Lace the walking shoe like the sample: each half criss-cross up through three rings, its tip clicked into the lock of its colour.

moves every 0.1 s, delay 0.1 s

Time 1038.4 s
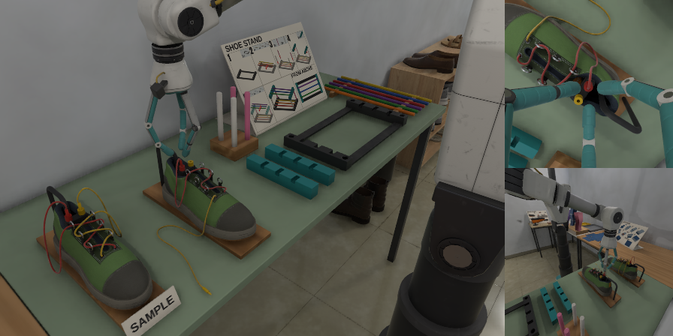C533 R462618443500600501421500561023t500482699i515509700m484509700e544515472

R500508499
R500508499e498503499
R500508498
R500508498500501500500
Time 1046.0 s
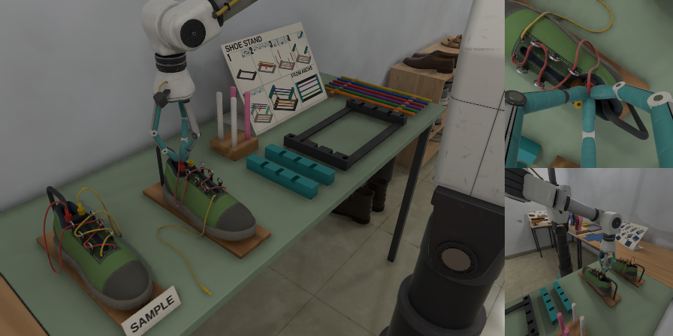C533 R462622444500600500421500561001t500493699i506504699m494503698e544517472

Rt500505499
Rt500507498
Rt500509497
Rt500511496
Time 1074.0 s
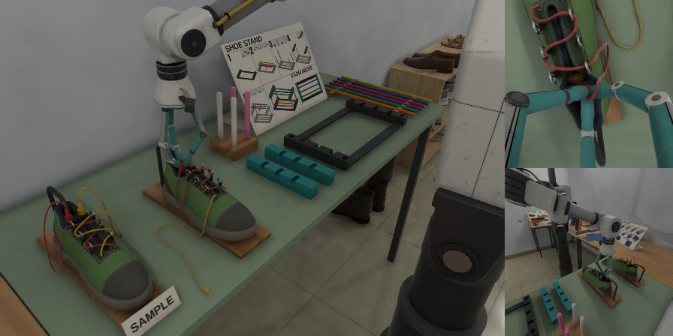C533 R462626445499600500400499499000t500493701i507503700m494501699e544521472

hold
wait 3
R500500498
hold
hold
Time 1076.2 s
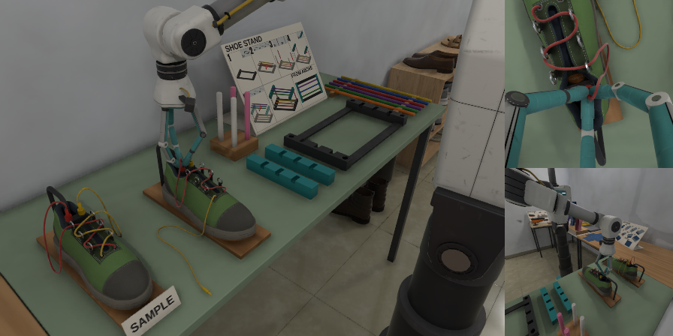C533 R462626445499600500400499499000t500493700i506503700m494501700e544521472

hold
hold
hold
hold
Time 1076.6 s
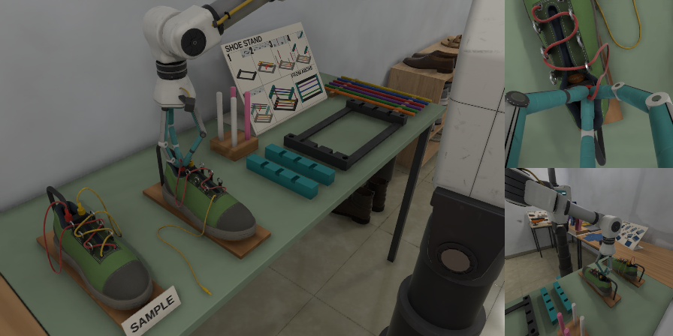C533 R462626445499600500400499499000t500493700i506504700m494501700e544521472

hold
hold
hold
hold
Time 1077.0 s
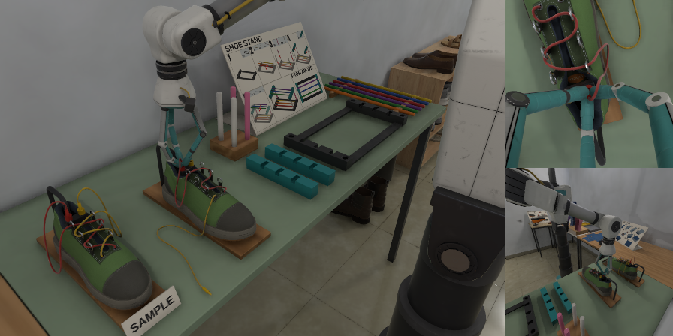C533 R462626445499600500400499499000t500493700i506504700m494501700e544521472

Rt500491499i510506500m491505499
Rt500494498i509505499m493504498
Rt500494497i508505498m493504498
R501499499t500494500i504502500m494504500
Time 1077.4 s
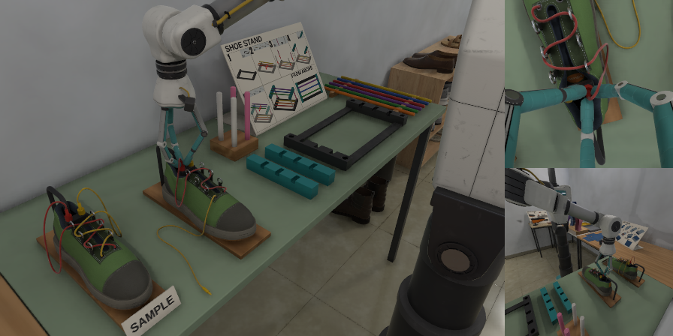C533 R462626445499600500400499499011t500488699i511507699m489504699e544520472

Rt500496501i500500501m498503501
Rt500499502m500502502
Ri498499501
Rm502500500
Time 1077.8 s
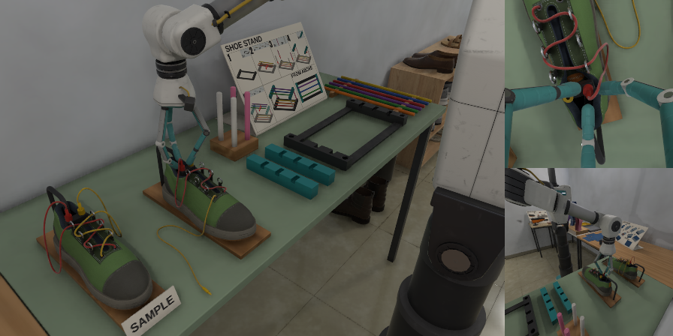C533 R462626445499600500400499499021t500483699i514509699m485508699e544520472

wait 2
R501498499
R501496499
R501494499
R501491499
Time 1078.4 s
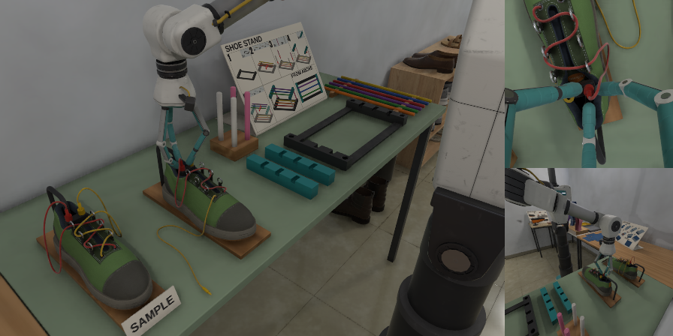C533 R462625445499600500400499499018t500485699i513508700m487508699e545520472

R501489499
R500487498
R500485498
R500483498
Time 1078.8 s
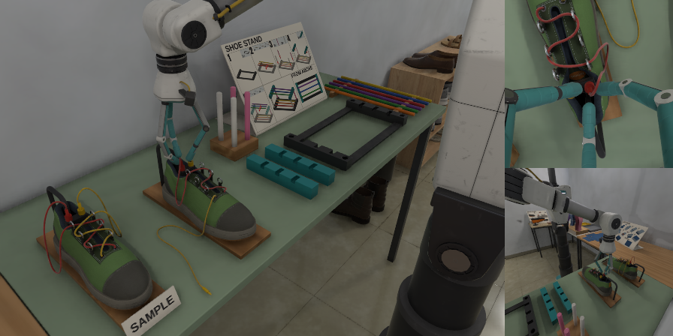C533 R462623445499600500400499499018t500485699i513508700m487508699e545519473

R500482499
R500484499
R500488499
hold
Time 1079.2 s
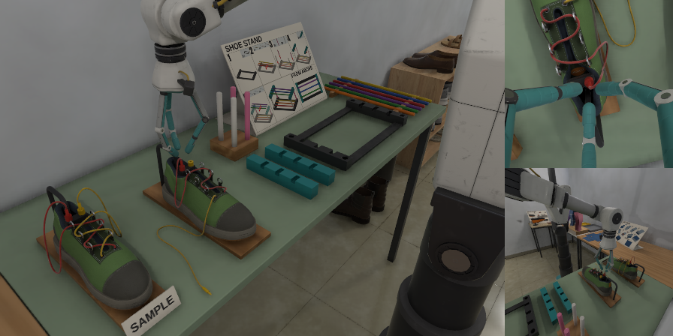C533 R462617445499600500400499499018t500485699i513508700m487508699e546516473

hold
hold
hold
R501500490500499499500
R503501481500498499500e495497496
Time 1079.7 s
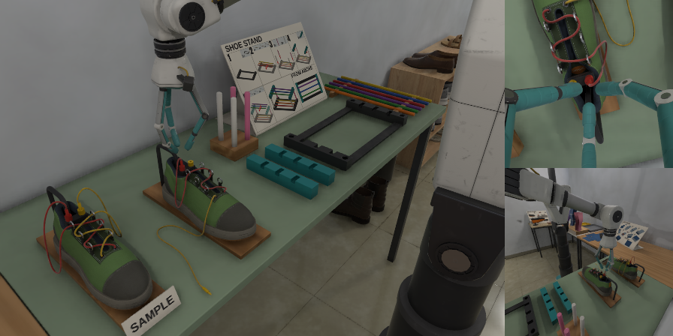C533 R462616445499600500400499499018t500485699i513508700m487508699e546515473

R504503467500496499500
R506504458500495500500
R507505451500494500500
R509506449500494500500
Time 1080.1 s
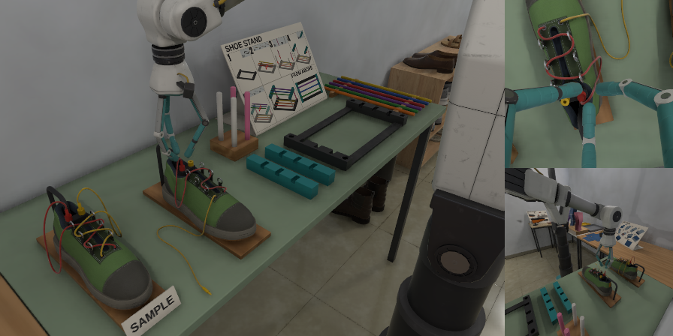C533 R463617436500600500400500496018t500485699i513508700m487508699e543515471

R510511450500494499500
R511517453500494499500
R512521455500494500500
R512522455499494500500e486513488
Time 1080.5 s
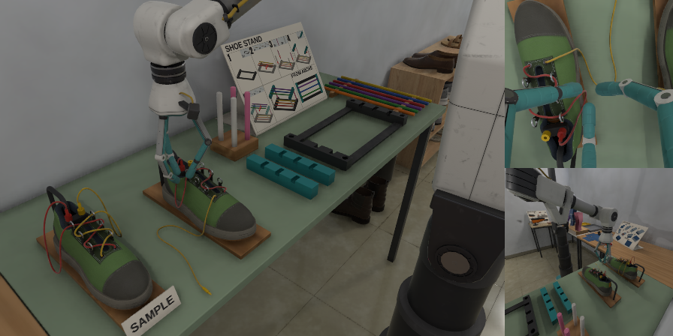C533 R466620420501600500401501488018t500485699i513508700m487508699e538517467

R512522456499494500500
R512522456500494500500
R512522457500494500500
R512522458500494500500
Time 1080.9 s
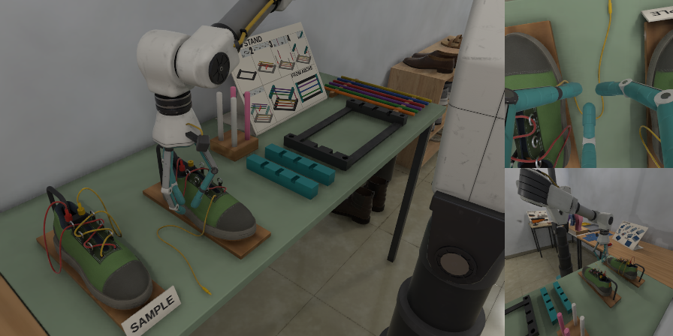C533 R470628406501600500402501481018t500485699i513508700m487508699e533522463

R513526460499494500500
R514531464500494500500
R514536468500494501500e490524484
R512537471500495501500
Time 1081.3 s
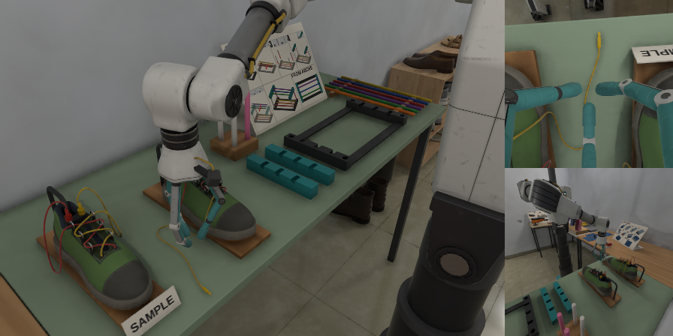C533 R475637392501600500403501475018t500485699i513508700m487508699e528529457

R510533477500496500500
R508526481500497500500
R505516489
R503507494
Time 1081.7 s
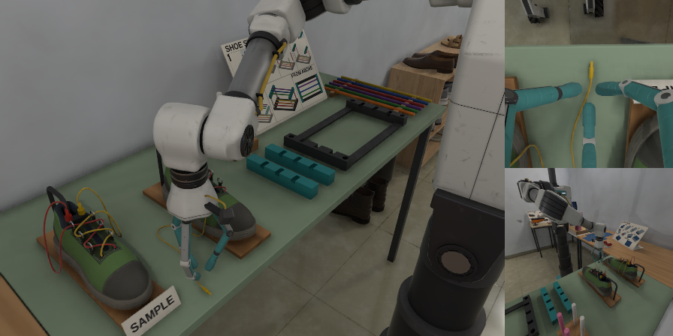C533 R478648385501600500405501470018t500485699i513508700m487508699e525536452

hold
hold
hold
Rm494503500
Rm490506503
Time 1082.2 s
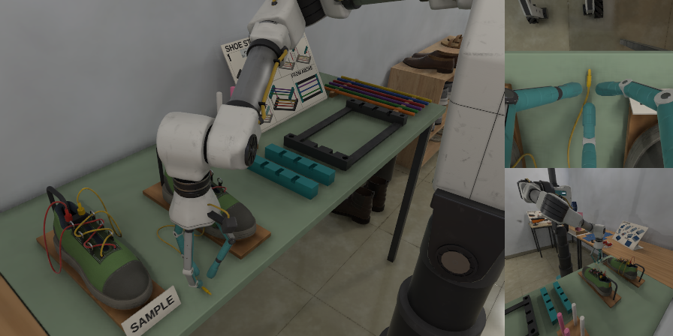C533 R479651383501600500405501469018t500485699i513508700m487508699e525538451

Rm490506503
Rm490506502
Rm490506502
Rm489506502
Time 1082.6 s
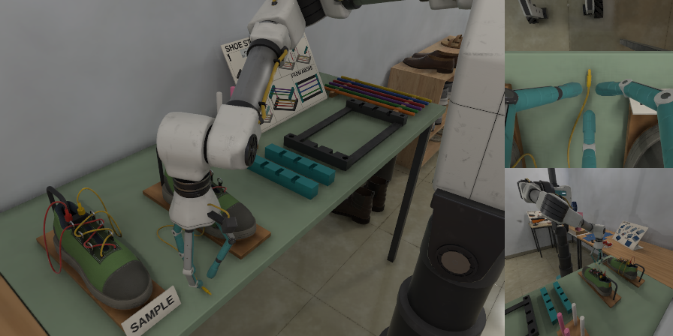C533 R479651383501600500405501469026t500485699i513508700m476514702e525538451

Rm489506501
Rm489506501
Rm489506500
Rm489506500
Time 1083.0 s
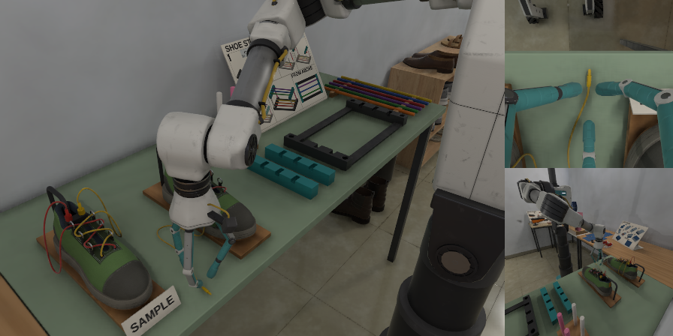C533 R479651383501600500405501469037t500485699i513508700m462522704e525538451

Rm489506500
Rm489506499
Rm489506499
Rm489506499
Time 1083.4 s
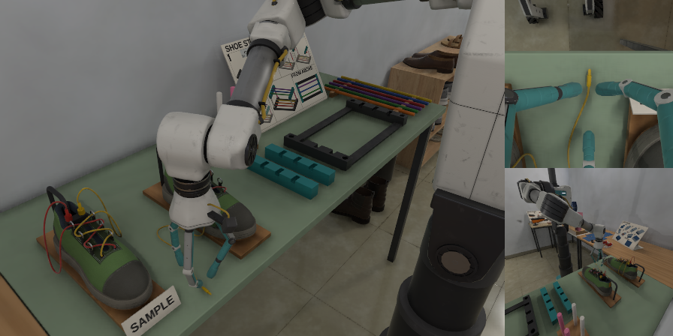C533 R479651383501600500405501469046t500485699i513508700m449529704e525538451

Rm489506498
R501501499m489506498
R501503499m490506498
R501505499500501500500m490506497
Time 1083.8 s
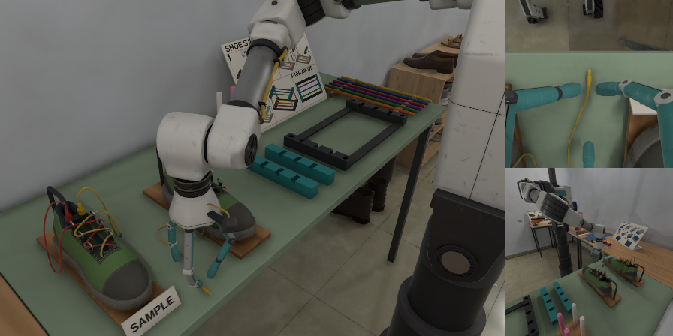C533 R479651383501600500405501469058t500485699i513508700m434538702e525538451

R500506499500502501500m490506497
R500507500m492505498
R500507500500502501500
R500507500500502500500m496503499
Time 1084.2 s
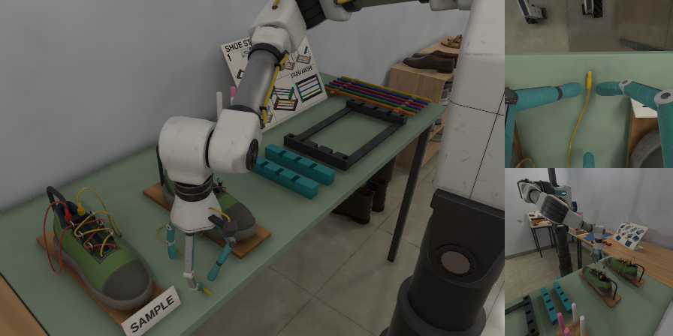C533 R479653383500600500405500470068t500485699i513508700m421545699e525540451

R499507500500502500500m496503499
R499505500500502500500m496502499
R500504499m496502499
R500503499m496502499
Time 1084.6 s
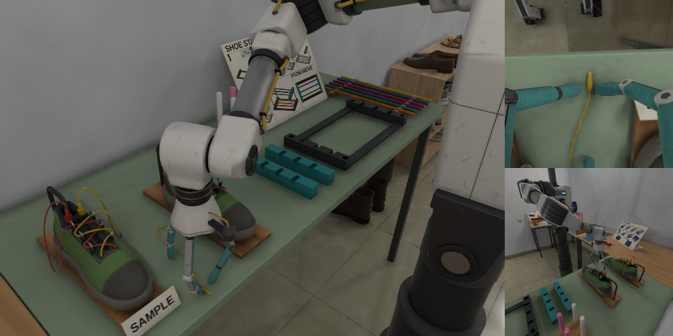C533 R479655384500600500404500472072t500485699i513508700m417548698e526541451

R500504499
R500503499m497502499
Rm497502499
R500501499m497502499
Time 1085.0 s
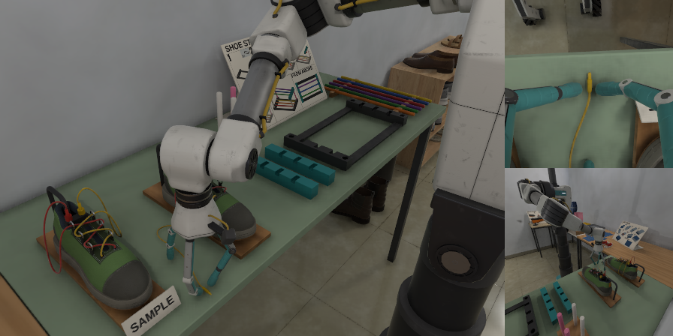C533 R478657384500600500404500473075t500485699i513508700m412551697e526543450

Rm497502499
hold
R501500499i501500500
R501501499m499500500
hold
R500499499
Ri502499500
R500499499
Ri502499501
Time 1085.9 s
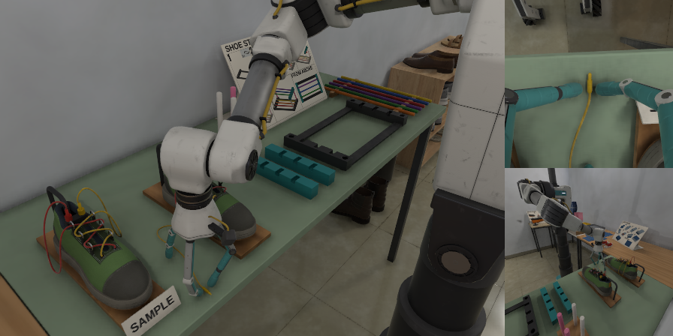C533 R478657384500600500404500473079t500485699i514507699m407553696e526543450

Ri500500501
Ri499501500
Ri498502500
Ri497502499
Ri499501500
Ri500499500
hold
Ri501499500
hold
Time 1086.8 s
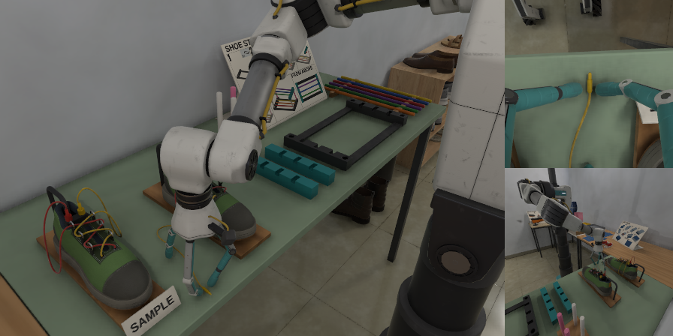C533 R478657384500600500404500473078t500485699i513508699m407553696e526543450

hold
Rt500506500i494496499
hold
Rt500506500i493496499
Rt500507499i494497499
hold
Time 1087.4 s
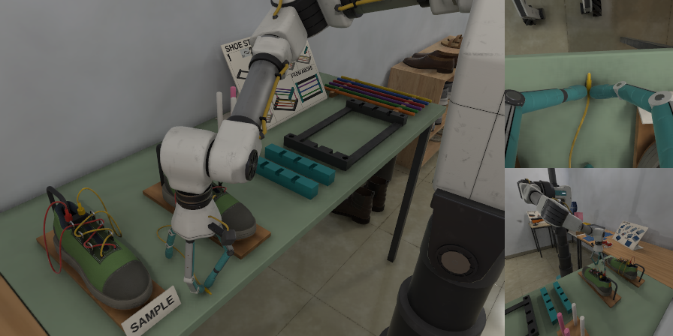C533 R478657384500600500404500473069t500491700i506504698m407553696e526543450

Rt500506499i495497499
Rt500507498i494495498
Rt500508498i493493498
Rt500508497i493492497
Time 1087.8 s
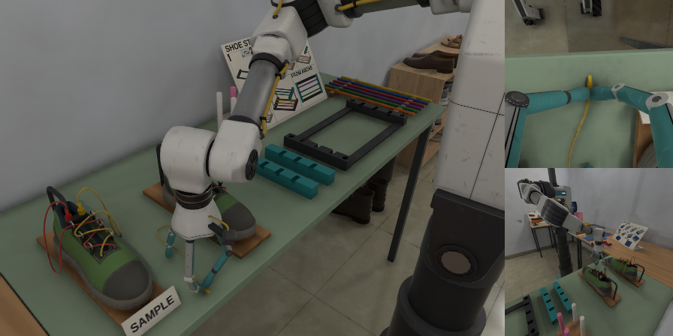C533 R479657384500600500404500473065t500496699i504504699m407553696e526543450

Ri493491496
Rt500506497i495490496
hold
hold
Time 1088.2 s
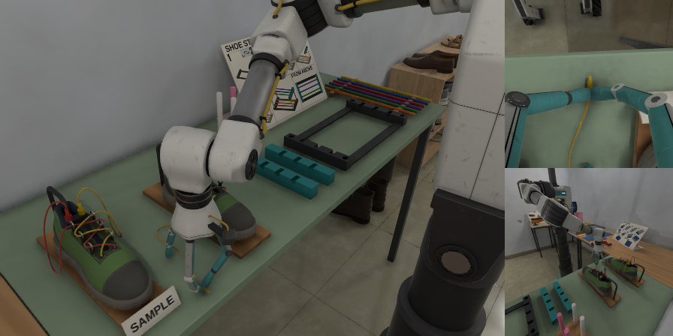C533 R478657384500600500404500473064t500497698i504504699m407553696e526543450

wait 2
R501498499
R501496499
R500490499
R499484500
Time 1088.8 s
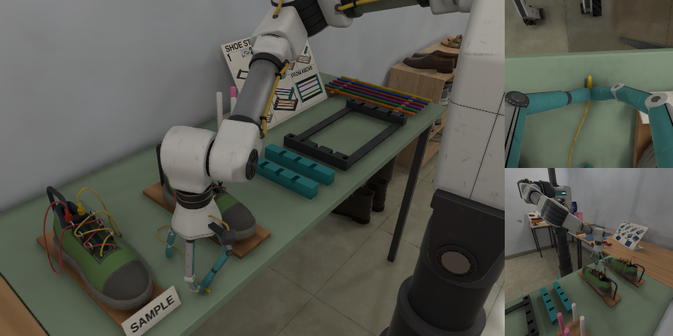C533 R479657384500600500404500473064t500497698i504503699m407553696e526543451

R498476504500498500500
R498469508500496500500
R497465512500493500500
R497464515500492500500
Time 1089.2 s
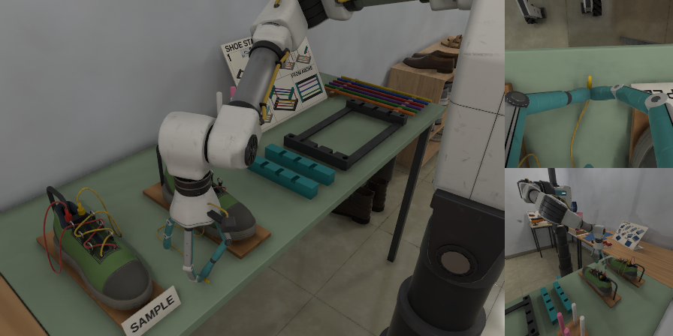C533 R478650385500600500404500471064t500496698i504503699m407553696e527538453

R496465517500491500500e506471513
R496466518501490500500
R494468522501489500500
R495472525500488499500
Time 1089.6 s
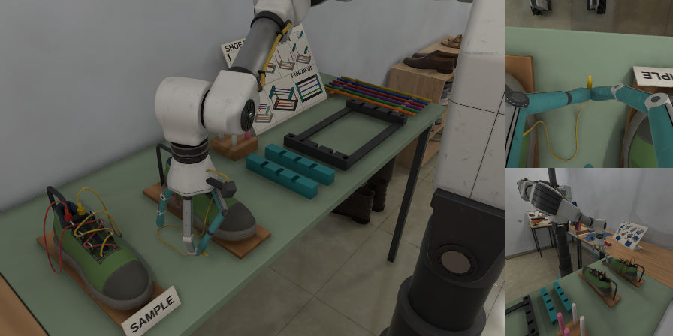C533 R477639391499600500408499462064t500497698i504503699m407553696e529529458

R495474529500488499500
R495475531500488499500
R495475532501487500500
R496477530501487500500
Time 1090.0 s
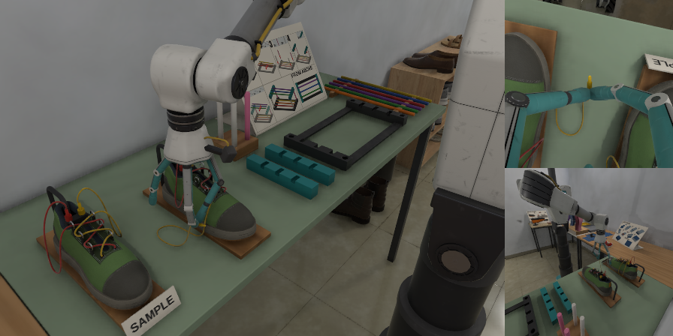C533 R475631399500600500413500451064t500497698i504503699m407553696e533521463

R497480525500489500500
R499484519500492500500
R499490511
hold
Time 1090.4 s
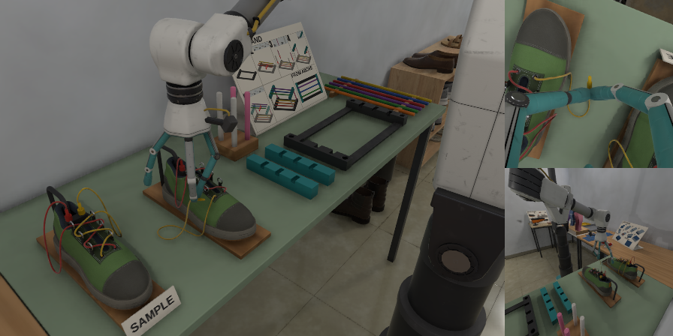C533 R474623409500600500421500439064t500497698i504503699m407553696e538516467

R500498500
hold
hold
R501499499501496500500
R501499500501492501500
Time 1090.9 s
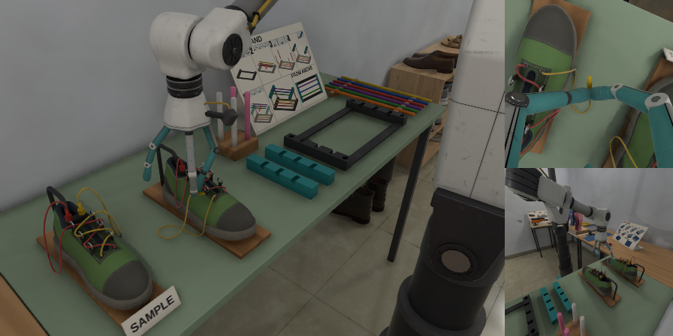C533 R474622412500600500422500437064t500497698i504503699m407553696e539516468

R502499502502486502500e503495502
R503499503502482503500
R503499503503480503500
R504499503503479503500
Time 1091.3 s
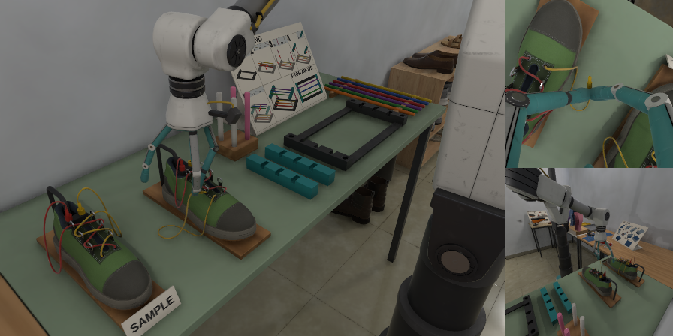C533 R474622413498600501432499427064t500497698i504503699m407553696e539514468

R503499503503479504500
R504499503502479504500
R504499504503479503500
R504499504503478503500
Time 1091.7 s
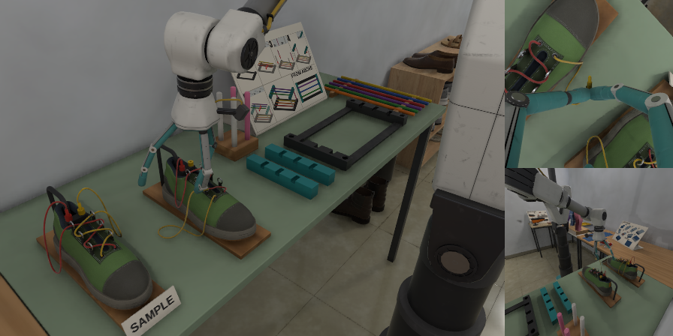C533 R475622414494600503449499414064t500497698i504503699m407553696e542513470

R503499503503478503500e508495506
R503499503503479504500
R503499503503479503500
R504499503502479503500
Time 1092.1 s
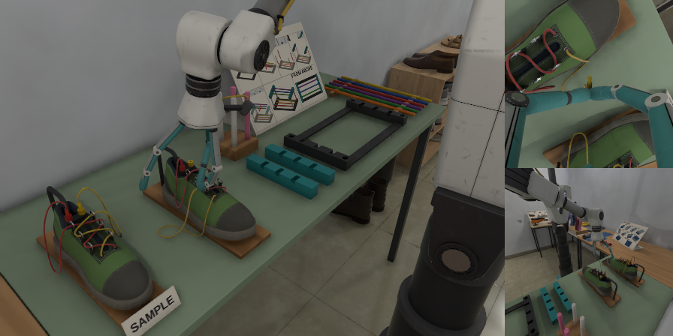C533 R476621416488599504475501403064t500497698i504503699m407553696e544512472

R504499504501479504500
R504500506500479505500
R505501508500479505500
R504501508500478505500
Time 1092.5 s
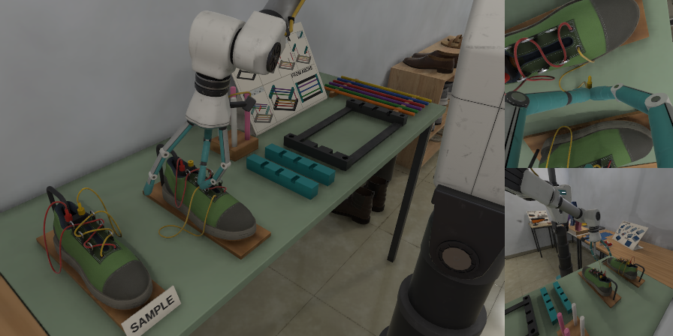C533 R477622418484599503497502400064t500497698i504503699m407553696e548512474

R505502507499478505500
R505502508499479505500
R505501507499479505500e521498510
R505501507499479505500
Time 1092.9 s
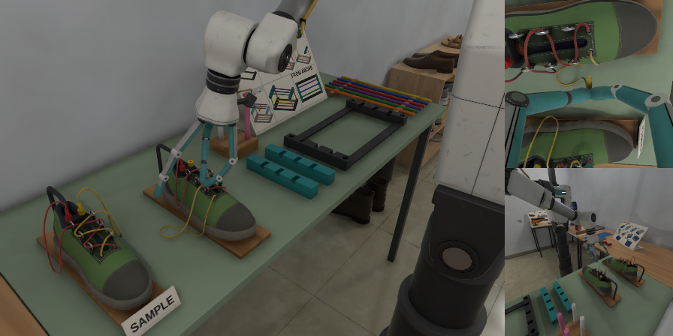C533 R478622421477597496525502403064t500497698i504503699m407553696e555512478

R505501507499479505500
R505502508499480505500
R506505509499484505500e523508510
R506510510499490504500e524518511
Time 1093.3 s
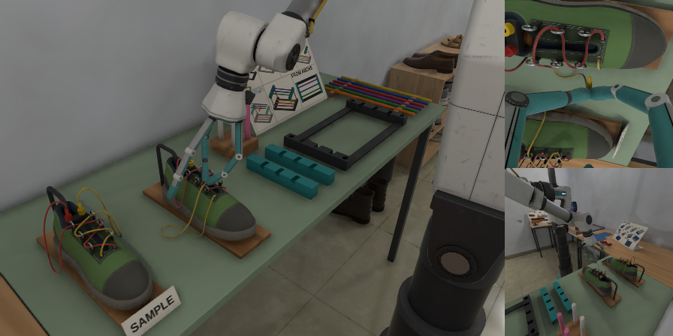C533 R479623423474596490545503411064t500497698i504503699m407553696e562511481

R507514511499496503500
R507515511
R505514508
R503512505
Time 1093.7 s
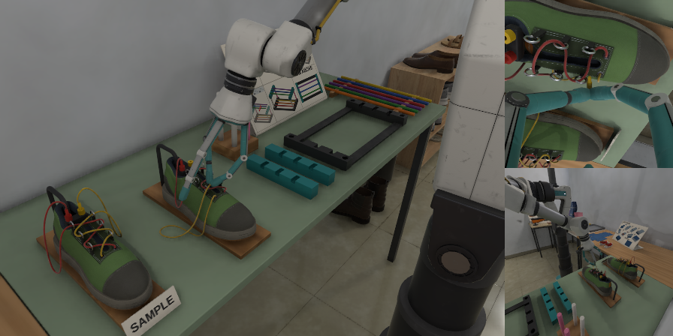C533 R481627427471595485555504416064t500497698i504503699m407553696e568517484

R500508504501500501500
R500505504
R499503504
R499502504
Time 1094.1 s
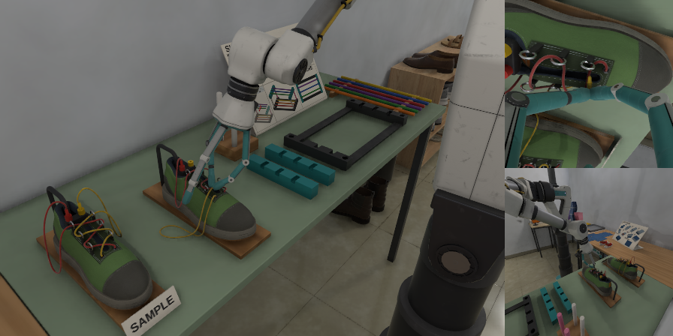C533 R481631429470594486555505416064t500497698i504503699m407553696e570519485

hold
R500500501
hold
hold
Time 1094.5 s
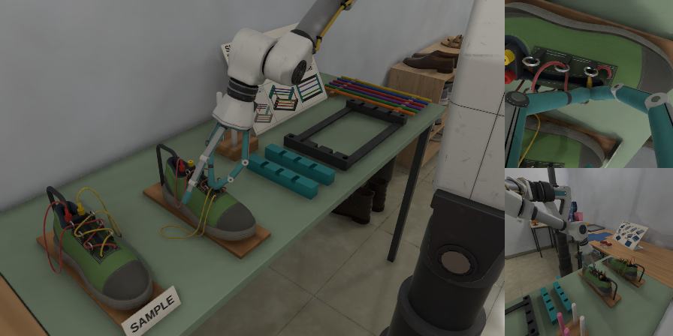C533 R481631431470594486555505416064t500497698i504503699m407553696e570519485

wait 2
R501499499
R502499500
R502500501
R503500502
R502500502
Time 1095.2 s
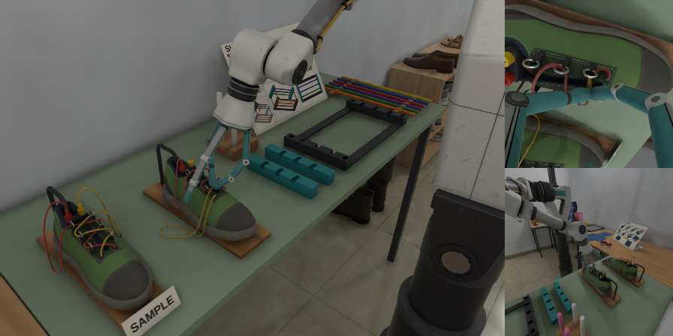C533 R482632431470594486555505416064t500497698i504503699m407553696e571519485

R503499502
R502499502
R503498502
R502498502
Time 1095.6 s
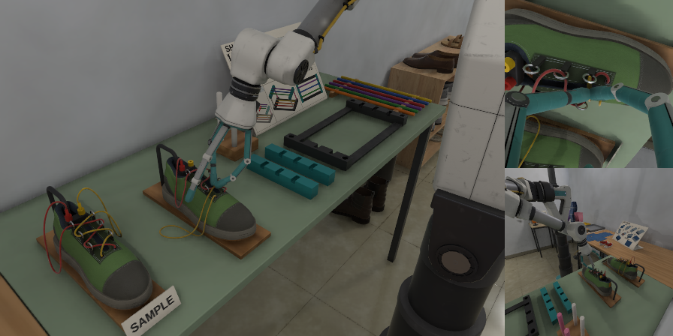C533 R482632432470594486555505416064t500497698i504503699m407553696e572519485

R502498501
R502499501
R502500501
hold
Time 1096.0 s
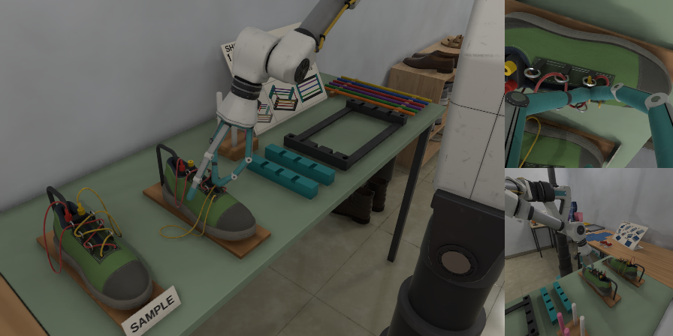C533 R483632433470594486555505416064t500497698i504503699m407553696e573519486

hold
hold
hold
Rt500492502i504502500
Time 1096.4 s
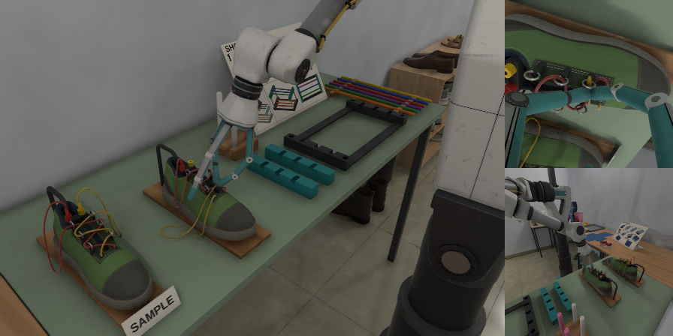C533 R483632434470594486555505416064t500497698i504503699m407553696e573519486

Ri505503500
Rt500492502
Rt500498500i501501500
Rt500502499i499499500
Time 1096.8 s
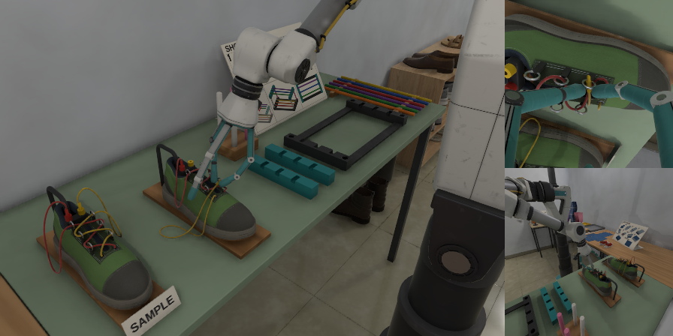C533 R483632434470594486555505416071t500490700i508505699m407553696e573519486

hold
Rt500502500
hold
hold
Ri500500501
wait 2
R500499497502500499500
R498498495505500498500
R496498492508501498500
R495498490511501498500
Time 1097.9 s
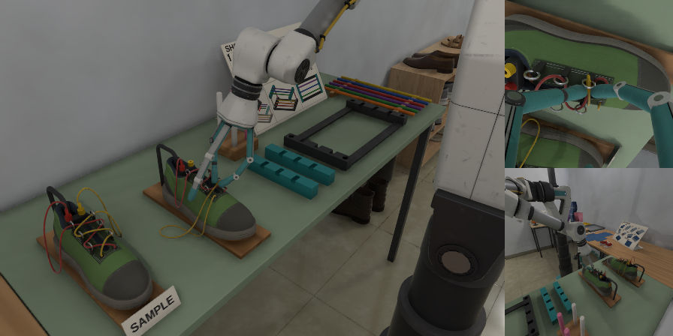C533 R483632434471595487555506416070t500491700i508505700m407553696e572519485

R496499490513501497500
R498501491514500497500
R498502493513500497500
R499503495512501496500
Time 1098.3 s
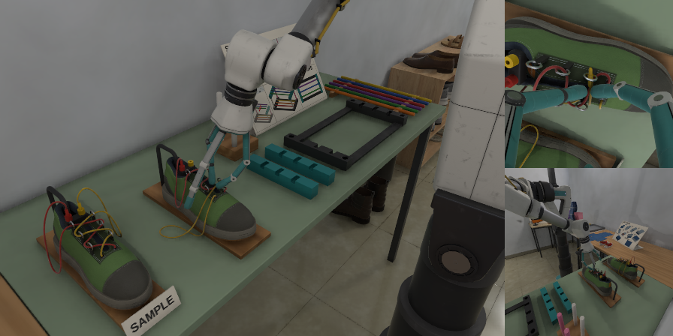C533 R482632432474597501554516418070t500491700i508505700m407553696e563519482

R500502497510502496500
R500501499507503497500
R500500500505503498500
R501499501504503498500
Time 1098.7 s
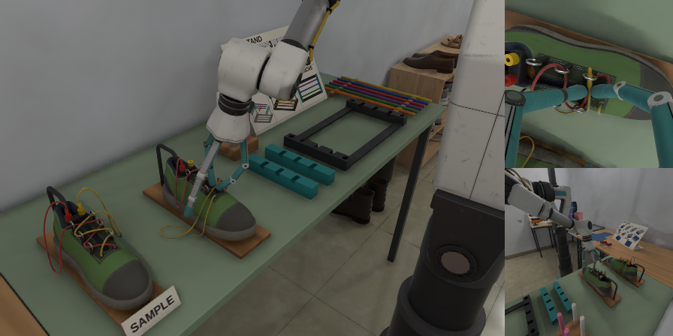C533 R482633432478597512554523419070t500491700i508505700m407553696e555518478

R502499501503503499500
R501499502502503499500
R501499501501503500500
R501499501500503500500
